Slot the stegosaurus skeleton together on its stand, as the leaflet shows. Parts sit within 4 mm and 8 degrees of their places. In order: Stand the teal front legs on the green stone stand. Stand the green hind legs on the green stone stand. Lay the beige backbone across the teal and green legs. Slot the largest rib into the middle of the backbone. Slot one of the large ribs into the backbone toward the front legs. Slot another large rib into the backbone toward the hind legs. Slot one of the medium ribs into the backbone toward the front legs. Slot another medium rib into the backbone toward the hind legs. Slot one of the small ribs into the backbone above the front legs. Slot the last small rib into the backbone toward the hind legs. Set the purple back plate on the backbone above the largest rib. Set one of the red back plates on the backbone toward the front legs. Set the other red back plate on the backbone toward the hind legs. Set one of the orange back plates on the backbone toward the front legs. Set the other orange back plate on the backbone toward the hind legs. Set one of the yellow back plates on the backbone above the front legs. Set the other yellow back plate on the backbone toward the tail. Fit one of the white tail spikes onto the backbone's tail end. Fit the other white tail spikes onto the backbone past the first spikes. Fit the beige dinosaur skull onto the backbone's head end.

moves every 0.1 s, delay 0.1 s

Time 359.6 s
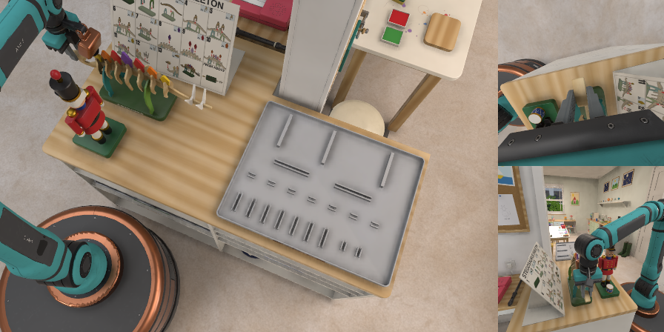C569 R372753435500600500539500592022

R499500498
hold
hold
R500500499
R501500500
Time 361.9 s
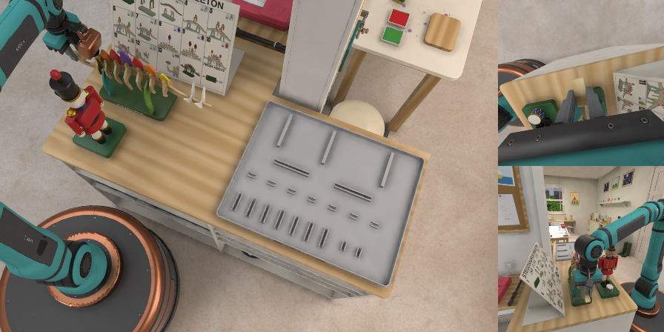C569 R372754435500600500539500592022

hold
hold
R500499500
hold
R500500500
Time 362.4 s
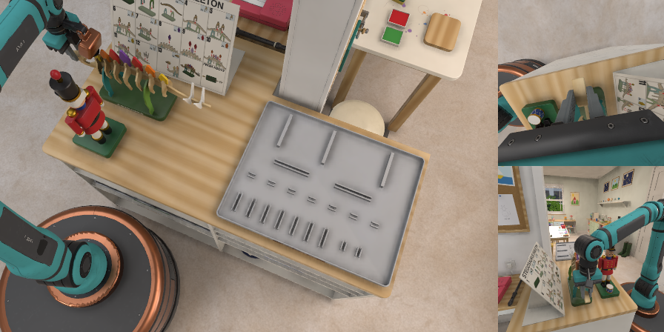C569 R371754435500600500539500592022

hold
hold
hold
hold
hold
hold
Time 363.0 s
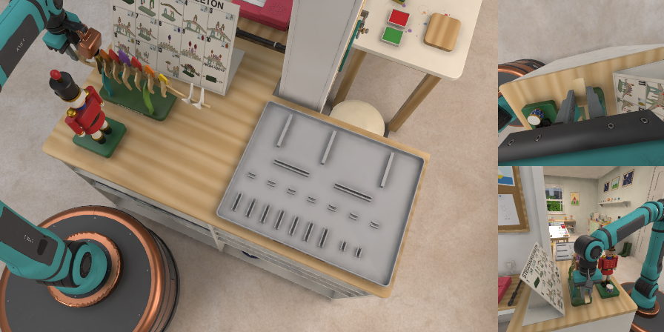C569 R371754435500600500539500592022

R501499499
hold
R500498498
R500497497
hold
R500497497
R500498497
R500498497
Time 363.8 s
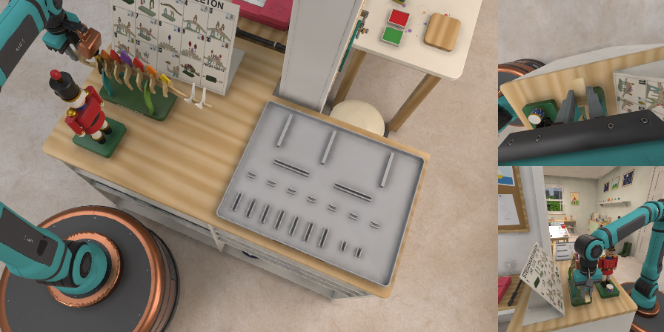C569 R371753435500600500539500592022

R500497498
R500497499
R500497499
R500497499
hold
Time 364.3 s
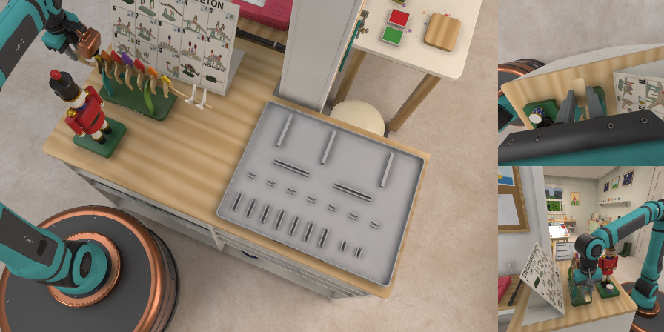C569 R371753434500600500539500592022

R501498500
hold
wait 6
R499499499
hold
hold
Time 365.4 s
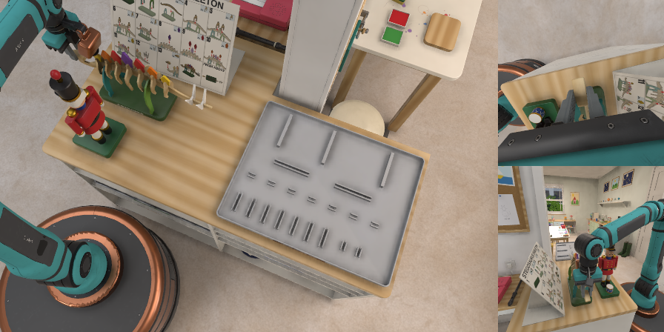C569 R372753434500600500539500592022

R500499499
hold
R501500499
hold
hold
hold
R500499500
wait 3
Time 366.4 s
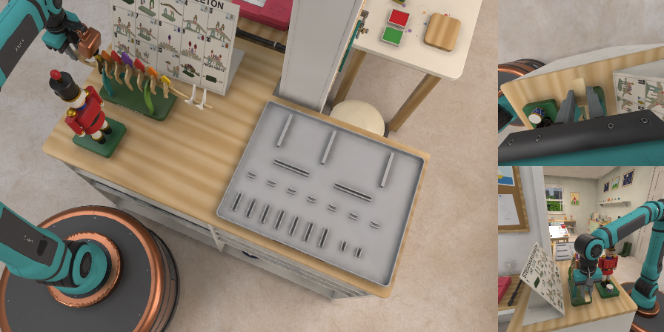C569 R371753435500600500539500592022

hold
hold
R501499500
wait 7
R500499500
hold
hold
hold
hold
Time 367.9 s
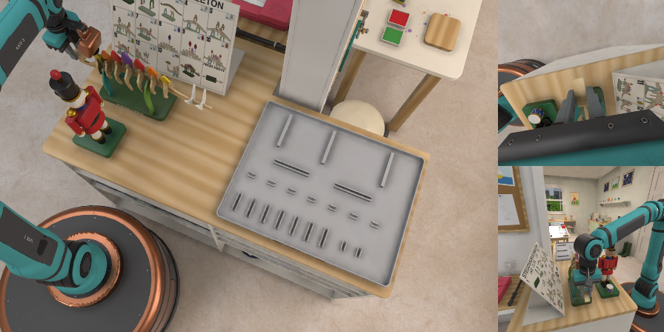C569 R372753435500600500539500592022

R501499500
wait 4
R500499498
hold
hold
hold
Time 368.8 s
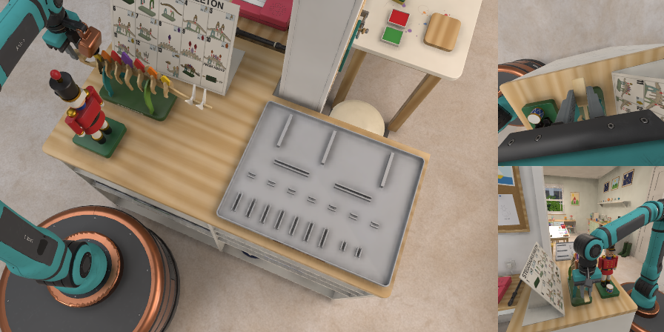C569 R372753435500600500539500592022

R500499498
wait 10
R500499498
hold
hold
hold
hold
hold
hold
hold
R499499498
hold
hold
hold
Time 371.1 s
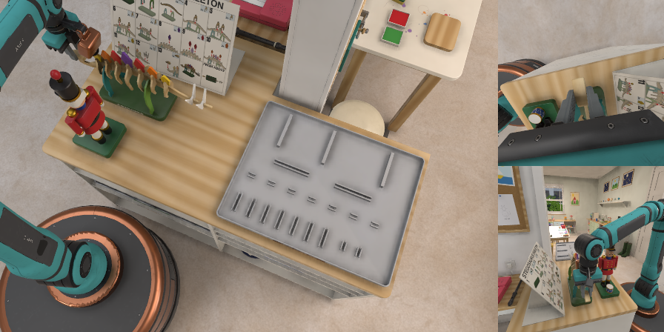C569 R371753435500600500539500592022

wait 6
R500500498
hold
R500499498
hold
hold
hold
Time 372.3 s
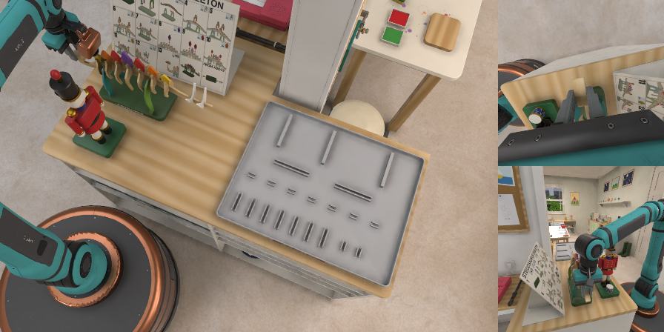C569 R371753434500600500539500592022

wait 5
R500500498
hold
R500499498
hold
hold
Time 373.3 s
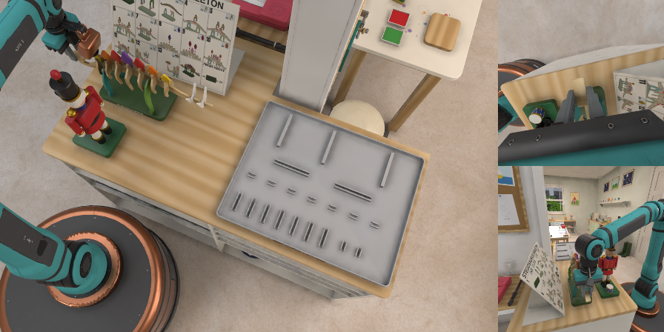C569 R371753434500600500539500592022

R500499499
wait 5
R500499499
R499499500
hold
hold
hold
hold
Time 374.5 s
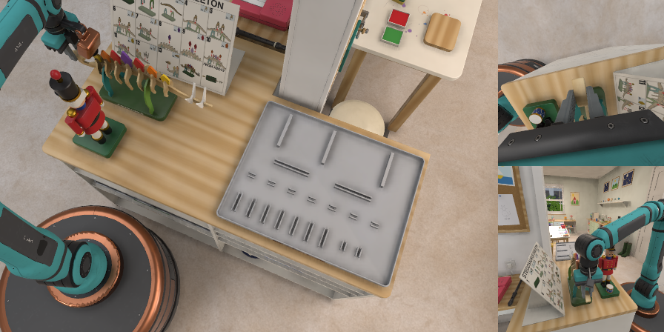C569 R371753434500600500539500592022

hold
R499499499
hold
R499499500
R500499500
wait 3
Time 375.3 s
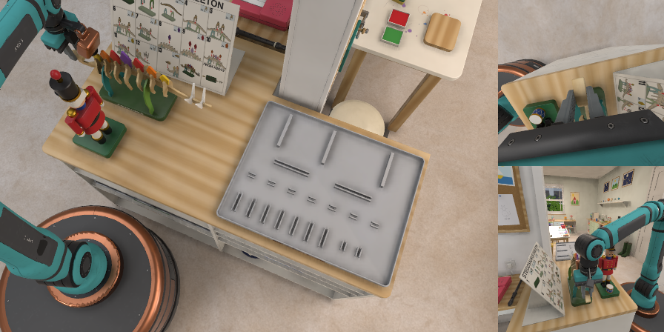C569 R371753435500600500539500592022

hold
hold
hold
R501499500
hold
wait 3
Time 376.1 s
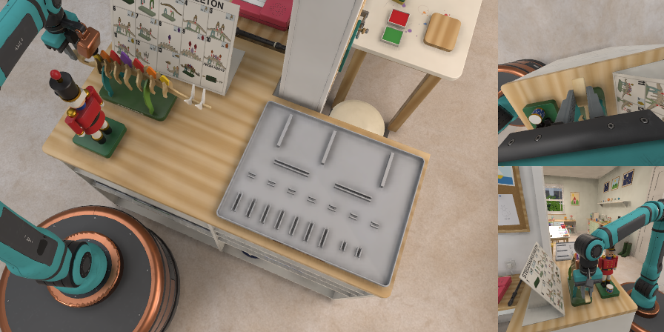C569 R371753435500600500539500592022

hold
hold
hold
R500499500
hold
hold
hold
hold
hold
R501499500
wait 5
